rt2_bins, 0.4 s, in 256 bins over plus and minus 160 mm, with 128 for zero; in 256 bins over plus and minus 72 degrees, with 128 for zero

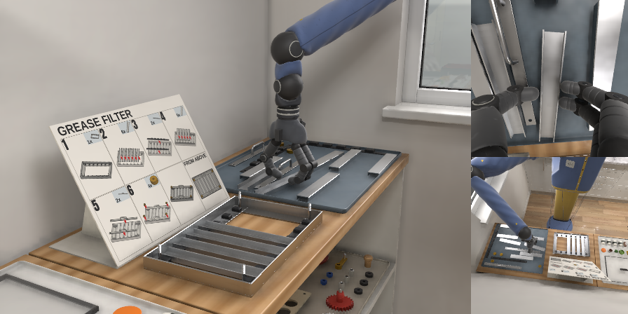R 720 -268 15, 0 0 -100, -99 11 0, 34, tips 0 -29 158, 15 27 160, -15 27 160. Base. Camera 56 973 488, 54 -80 -28, -83 -56 -1

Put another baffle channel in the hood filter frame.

0 128 128 128 128 128 128 213 128 133 127 128 125 127 128 125 127 128 128 128
